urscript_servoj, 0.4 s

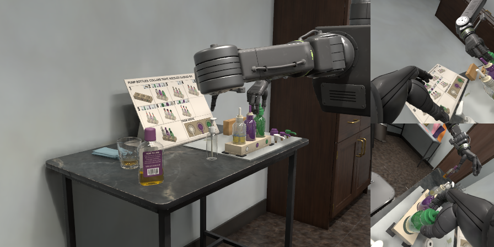R joints 100 53 -110 110 118 -50 -49, 442 -128 147, 0 -3 -100, -5 100 -3, 43, tips 13 12 104, 20 67 105, 6 68 105, -8 34 55, -18 33 50. L joints 78 76 -93 134 4 -17 76, 476 135 220, 48 -43 -77, -57 51 -64, 80, tips 13 7 104, 18 -86 105, 3 -85 106, -11 -86 103, -24 -86 87. Torso joints 657. Base. Camera -310 1153 397, 65 -73 -20, -75 -66 -1
servoj([1.7477, 0.9247, -1.9229, 1.9281, 2.0666, -0.8750, -0.8637]) # right
rq_move(119) # right
set_thumb([0.013, 0.012, 0.104]) # right
set_index([0.020, 0.067, 0.105]) # right
set_middle([0.006, 0.068, 0.105]) # right
set_ring([-0.008, 0.034, 0.055]) # right
set_little([-0.018, 0.033, 0.050]) # right
servoj([1.3593, 1.3253, -1.6227, 2.3359, 0.0768, -0.3017, 1.3344]) # left
rq_move(2) # left
set_thumb([0.013, 0.007, 0.104]) # left
set_index([0.018, -0.086, 0.105]) # left
set_middle([0.003, -0.085, 0.106]) # left
set_ring([-0.011, -0.086, 0.103]) # left
set_little([-0.024, -0.086, 0.087]) # left
set_torso([0.657])
set_base([0.000, 0.000, 0.0000])

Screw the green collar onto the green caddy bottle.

servoj([1.6973, 0.8965, -1.8660, 1.8621, 2.1577, -0.9747, -1.0712]) # right
rq_move(120) # right
set_thumb([0.014, 0.012, 0.104]) # right
set_index([0.020, 0.066, 0.105]) # right
set_middle([0.005, 0.068, 0.105]) # right
set_ring([-0.008, 0.034, 0.056]) # right
set_little([-0.017, 0.032, 0.050]) # right
servoj([1.3552, 1.3262, -1.6194, 2.3361, 0.0716, -0.2999, 1.3388]) # left
set_thumb([0.013, 0.007, 0.105]) # left
set_middle([0.004, -0.086, 0.106]) # left
set_ring([-0.011, -0.086, 0.102]) # left
set_little([-0.023, -0.086, 0.087]) # left
set_base([0.000, 0.000, 0.0004])
